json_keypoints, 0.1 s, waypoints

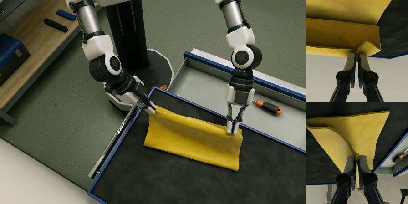R 732 -57 1069, 30 45 -84, -81 59 3, 3. L 877 164 1069, 65 -34 -68, 46 89 0, 3. Camera 1087 -117 1766, -47 9 -88, 28 96 -5
{"right": {"points": [695.8, -111.6, 1170.2, 741.3, -64.0, 1069.2, 722.6, -50.4, 1069.8]}, "left": {"points": [798.6, 204.8, 1150.2, 882.1, 174.7, 1068.6, 871.3, 154.0, 1068.5]}}

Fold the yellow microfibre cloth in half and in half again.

{"right": {"points": [682.0, -103.4, 1149.6, 724.8, -52.5, 1049.3, 708.5, -41.0, 1050.1]}, "left": {"points": [792.9, 216.3, 1137.6, 868.2, 183.7, 1049.5, 858.2, 166.4, 1049.7]}}
